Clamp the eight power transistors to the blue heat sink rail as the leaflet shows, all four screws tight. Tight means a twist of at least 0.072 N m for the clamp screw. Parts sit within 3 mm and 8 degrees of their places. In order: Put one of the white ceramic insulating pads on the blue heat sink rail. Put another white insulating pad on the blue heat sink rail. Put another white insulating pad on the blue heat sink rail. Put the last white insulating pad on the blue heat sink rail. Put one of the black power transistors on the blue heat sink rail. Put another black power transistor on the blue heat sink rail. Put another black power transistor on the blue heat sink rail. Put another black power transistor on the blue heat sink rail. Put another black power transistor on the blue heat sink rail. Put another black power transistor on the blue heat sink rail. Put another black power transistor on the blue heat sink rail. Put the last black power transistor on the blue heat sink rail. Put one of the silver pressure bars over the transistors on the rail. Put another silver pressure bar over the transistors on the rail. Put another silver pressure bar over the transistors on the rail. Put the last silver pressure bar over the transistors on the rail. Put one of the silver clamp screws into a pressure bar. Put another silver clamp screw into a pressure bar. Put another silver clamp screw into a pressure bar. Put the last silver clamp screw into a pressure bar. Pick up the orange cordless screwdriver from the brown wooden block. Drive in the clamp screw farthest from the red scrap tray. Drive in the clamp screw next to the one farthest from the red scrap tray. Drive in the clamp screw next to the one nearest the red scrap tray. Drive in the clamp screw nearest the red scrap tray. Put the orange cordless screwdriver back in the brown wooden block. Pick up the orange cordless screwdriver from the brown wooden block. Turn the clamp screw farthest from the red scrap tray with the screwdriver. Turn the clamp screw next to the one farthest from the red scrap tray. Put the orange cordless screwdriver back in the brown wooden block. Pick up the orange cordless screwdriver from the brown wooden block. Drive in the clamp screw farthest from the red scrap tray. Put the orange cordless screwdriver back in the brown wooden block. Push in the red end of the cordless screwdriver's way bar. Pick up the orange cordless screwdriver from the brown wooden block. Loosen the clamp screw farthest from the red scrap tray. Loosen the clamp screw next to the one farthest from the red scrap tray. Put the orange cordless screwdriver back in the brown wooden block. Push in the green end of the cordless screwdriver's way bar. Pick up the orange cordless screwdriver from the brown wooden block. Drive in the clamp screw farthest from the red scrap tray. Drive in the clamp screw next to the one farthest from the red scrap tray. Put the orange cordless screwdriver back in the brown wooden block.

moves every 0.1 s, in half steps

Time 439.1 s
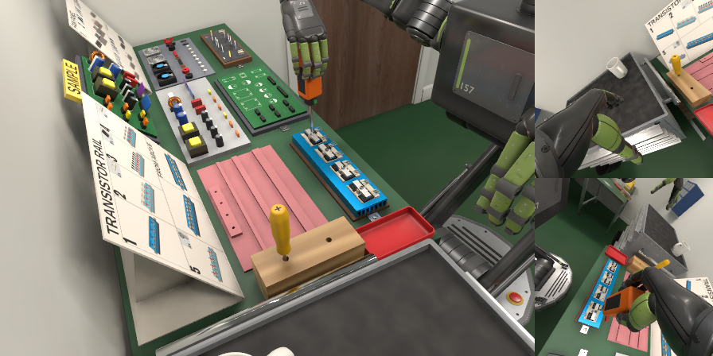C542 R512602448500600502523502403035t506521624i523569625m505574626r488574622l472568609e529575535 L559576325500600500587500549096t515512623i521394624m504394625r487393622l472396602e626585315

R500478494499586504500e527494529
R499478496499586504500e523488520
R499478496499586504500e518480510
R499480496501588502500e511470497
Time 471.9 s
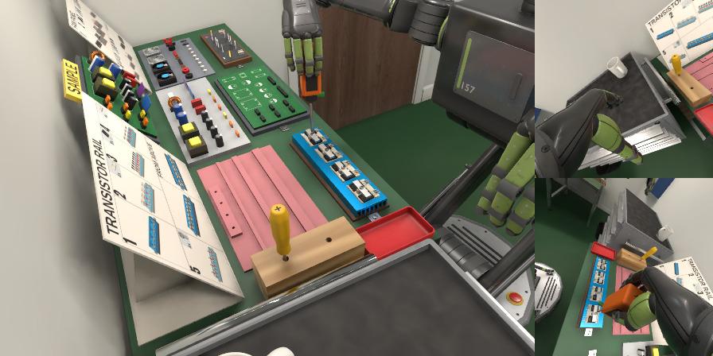C542 R512600447503600500506500400036t515521624i522572625m505572625r488569621l472568610e525588534 L559577325500600500587500549096t515512623i521394624m504394625r487393622l472396602e626585315

R504502501
R504504499
R502504499
R502504501
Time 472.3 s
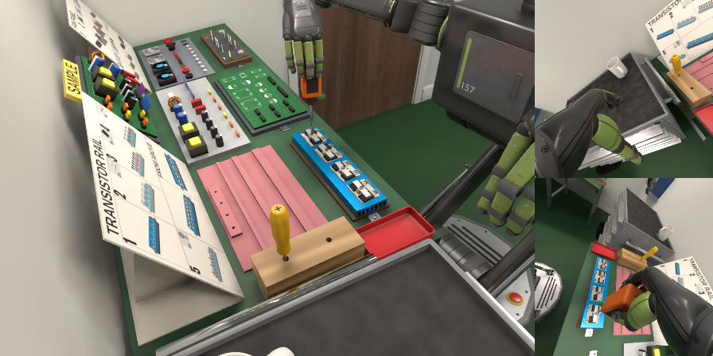C542 R512601447503600500507500400036t515521624i522572625m505572625r488569621l472568610e525589534 L559577325500600500587500549096t515512623i521394624m504394625r487393622l472396602e626585315

R502504501
R502504501
R502506501
hold
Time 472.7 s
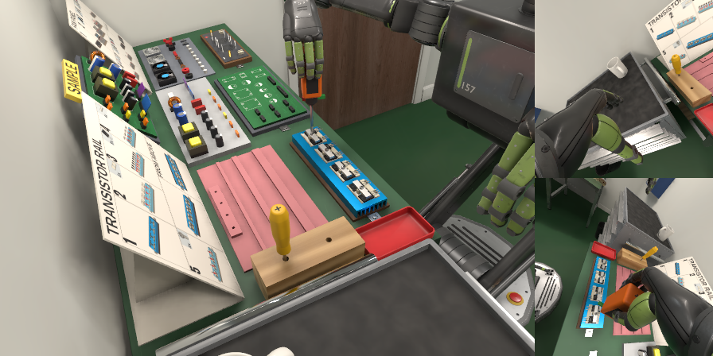C542 R512602447503600499506499400036t515521624i522572625m505572625r488569621l472568610e525589534 L559576325500600500587500549096t515512623i521394624m504394625r487393622l472396602e626585315

Rr501495499
hold
hold
hold
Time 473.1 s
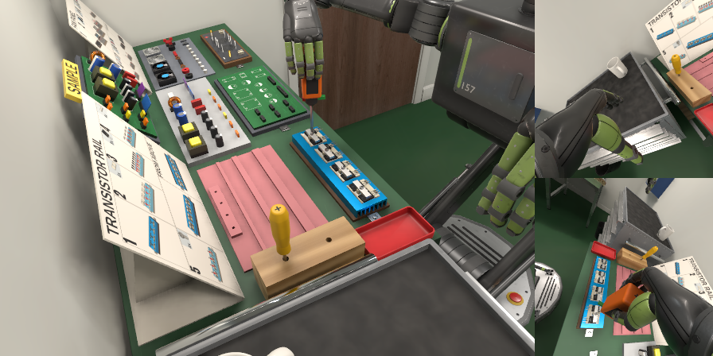C542 R512602447503600500506499400036t516521624i522572625m505572625r488568621l472568610e525589534 L559577325500600500587500549096t515512623i521394624m504394625r487393622l472396602e626585315

R501506502
R503508503
hold
R502508501
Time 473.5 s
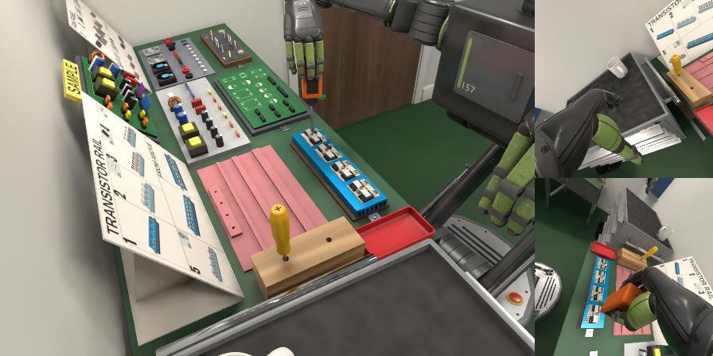C542 R513602447502600499506499400035t518521624i522572625m504571625r488568621l472568610e525589535 L559577325500600500587500549096t515512623i521394624m504394625r487393622l472396602e626585315

hold
Rt495540484i499475492
Rt490540484i500474492
hold
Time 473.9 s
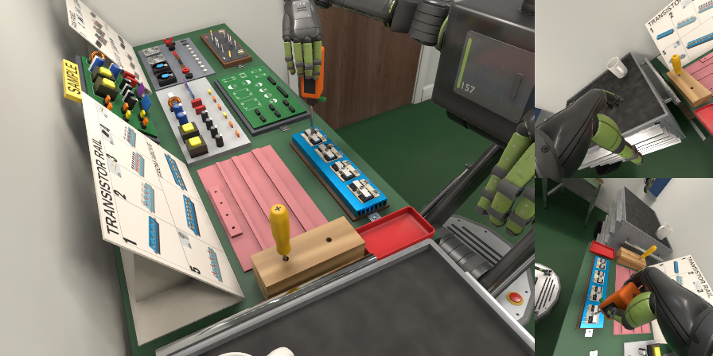C542 R512602447503600499504499400033t527523624i519573625m504568624r489564620l472568610e525589535 L559577325500600500587500549096t515512623i521394624m504394625r487393622l472396602e626585315

Rt486539484m501493498r499498500
Rt486539483
R502502499t485539483r500497499
R502496499
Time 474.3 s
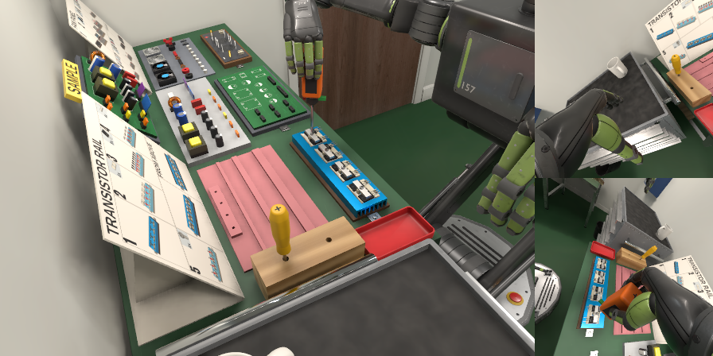C542 R513602448503600499505499400035t521521624i520573625m504570625r488566621l472568610e525589535 L559576325500600500587500549096t515512623i521394624m504394625r487393622l472396602e626585315

R502496499
Rt492540484i500476493m501489496r501493498
R502496501
hold
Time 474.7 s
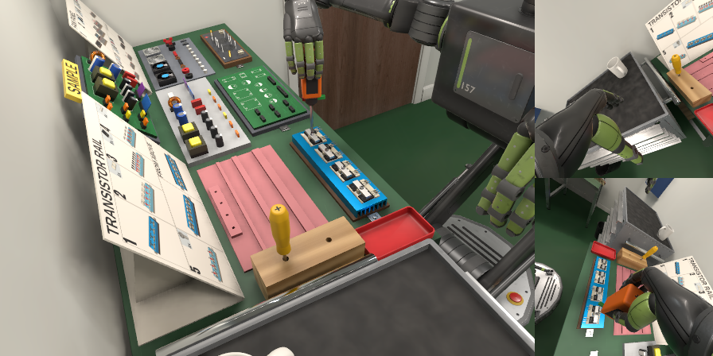C542 R513602447503600500506499400036t513521624i521571625m504571625r488569622l472568610e525589534 L559577325500600500587500549096t515512623i521394624m504394625r487393622l472396602e626585315

hold
hold
Ri499479493r501491497
hold
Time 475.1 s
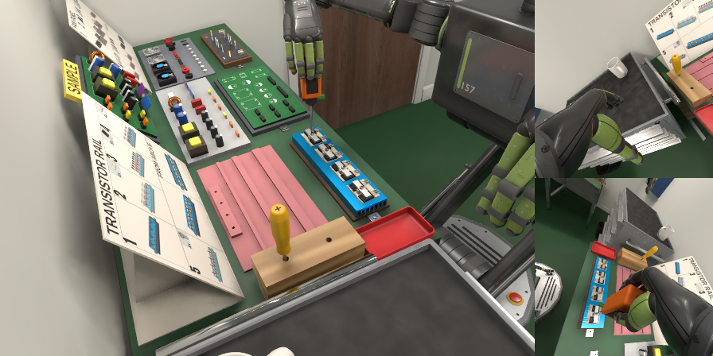C542 R513602447503600500506500400036t511520624i522571625m505572625r488570622l472568610e525589534 L559577325500600500587500549096t515512623i521394624m504394625r487393622l472396602e626585315

R499502502
R499508502t500540485i499479494
hold
hold
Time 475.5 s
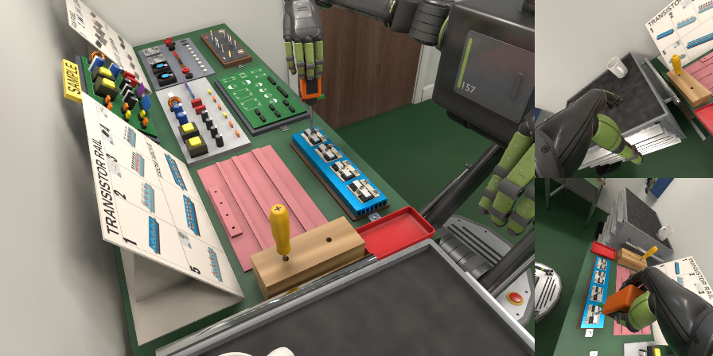C542 R512602447503600499506499400036t510520624i521570625m505572625r488571622l472568610e525589535 L559576325500600500587500549096t515512623i521394624m504394625r487393622l472396602e626585315

Rt502540485i499480494
hold
R502508501t503541485
hold
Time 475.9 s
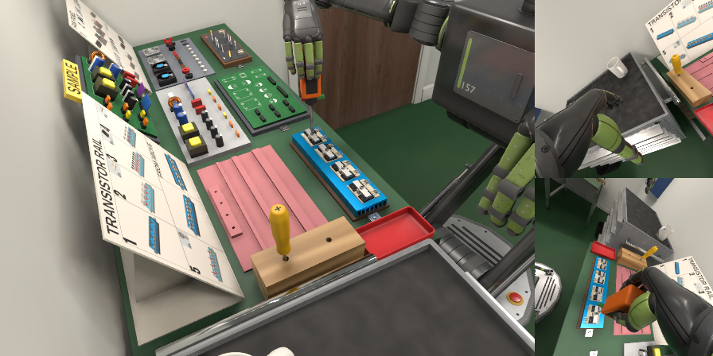C542 R512602447503600499506499400036t511520624i521570625m505571625r488570622l472568610e525589535 L559577325500600500587500549096t515512623i521394624m504394625r487393622l472396602e626585315

hold
R501506502
R501500502t504541485m500489497
R502496501
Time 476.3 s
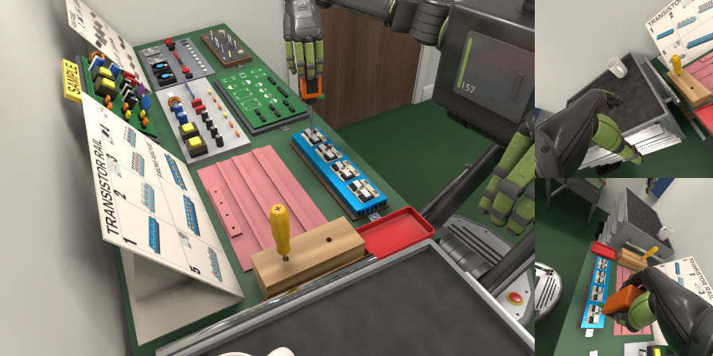C542 R513602447503600500506500400036t511520624i521570625m504572625r488570622l472568610e525589534 L559577325500600500587500549096t515512623i521394624m504394625r487393622l472396602e626585315

R502494501
hold
R502496501
Rt505541485
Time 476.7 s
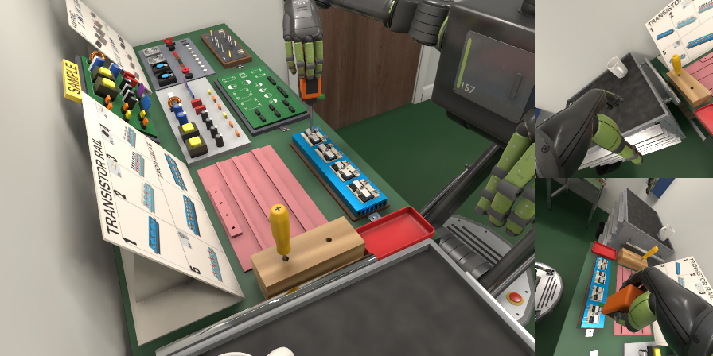C542 R512602447503600500506500400036t511520624i521570625m504572625r488570622l472568610e525589534 L559577325500600500587500549096t515512623i521394624m504394625r487393622l472396602e626585315

hold
R502504501
R502510501
R501510502t506541485
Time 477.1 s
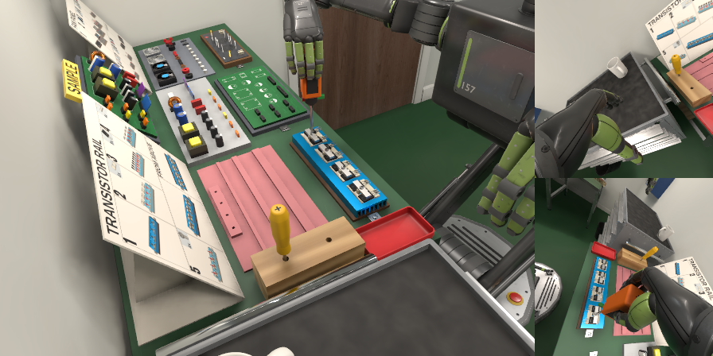C542 R513602447503600499506499400036t512520624i521570625m504571625r488570621l472568610e525589534 L559576325500600500587500549096t515512623i521394624m504394625r487393622l472396602e626585315

R501510502
hold
hold
hold
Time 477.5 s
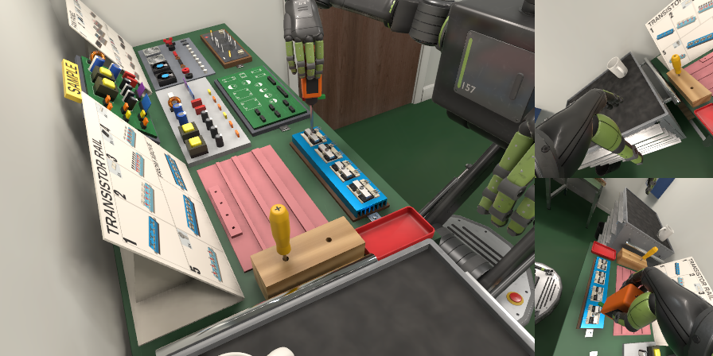C542 R513602447503600499506499400036t515520624i521571625m504571625r488569621l472568610e525590535 L560576325500600500587500549096t515512623i521394624m504394625r487393622l472396602e626585315

R500512500
hold
R499512502
hold
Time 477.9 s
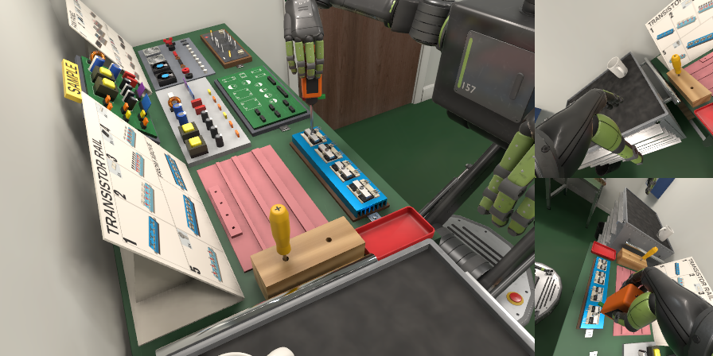C542 R513602447502600499506499400036t515520624i521571625m504571625r488569621l472568610e525589534 L560576325500600500587500549096t515512623i521394624m504394625r487393622l472396602e626585315

R499510502
R498504501
R498498501
R499496502
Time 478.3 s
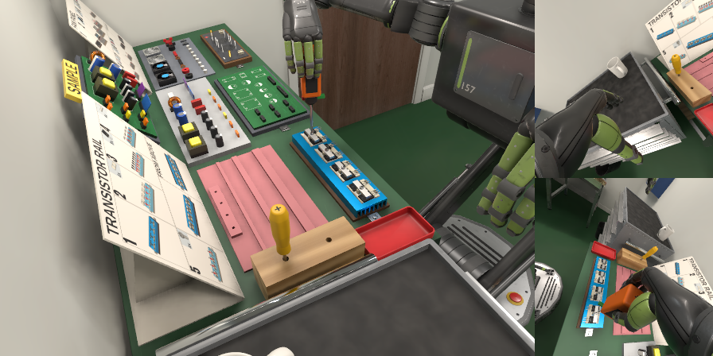C542 R512601447503600500506500400036t515520624i521571625m504571625r488569621l472568610e525589534 L559577325500600500587500549096t515512623i521394624m504394625r487393622l472396602e626585315

hold
hold
R504498501
R504504501
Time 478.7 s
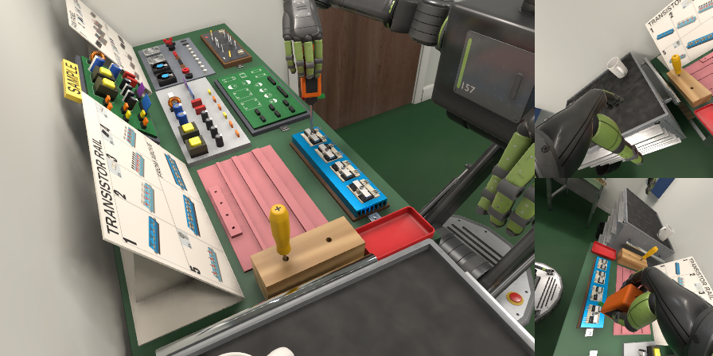C542 R512601447503600500506499400036t515520624i521571625m504571625r488569621l472568610e525589534 L559577325500600500587500549096t515512623i521394624m504394625r487393622l472396602e626585315

R504510501
R501512502
hold
hold
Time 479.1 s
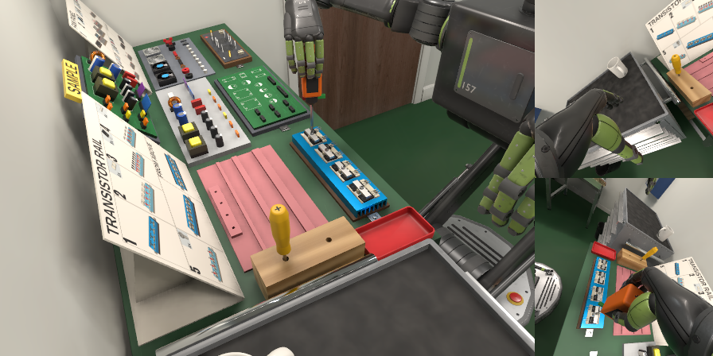C542 R513601447503600499506499400036t515520624i521571625m504571625r488569621l472568610e525590535 L560576325500600500587500549096t515512623i521394624m504394625r487393622l472396602e626585315

R499510502
R499504502
R498496501t503541484m499490497r501491497
R498496499
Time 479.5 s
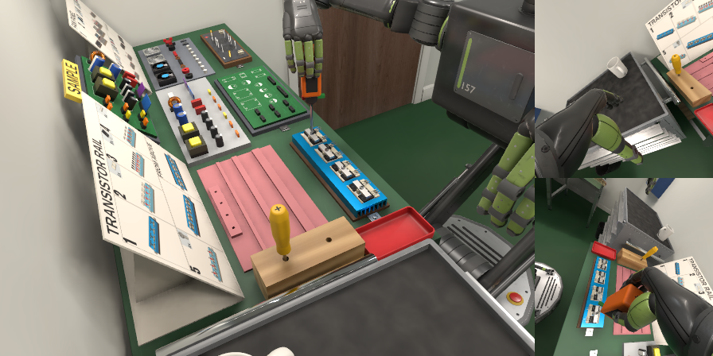C542 R512601448503600500506500400036t515520624i521571625m503571625r488568621l472568610e525589534 L559577325500600500587500549096t515512623i521394624m504394625r487393622l472396602e626585315

hold
hold
hold
R502494501
R499492502
